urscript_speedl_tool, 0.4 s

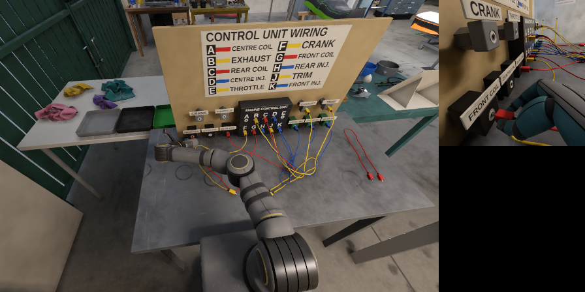R -130 645 598, -10 63 77, 99 0 13, 4, tips 15 28 104, 13 51 105, 6 38 52. Base. Head -8 49. Camera 707, 0 75 66, 100 0 0

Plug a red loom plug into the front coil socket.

speedl(in_tool([0.006, 0.001, 0.004, 0.00, 0.00, 0.00]), a=5)
rq_move(255)
set_thumb([0.000, 0.000, 0.000])
set_index([0.000, 0.000, 0.000])
set_middle([0.000, 0.000, 0.000])
set_base([0.000, 0.000, 0.000])
set_head([0.00, 0.00])
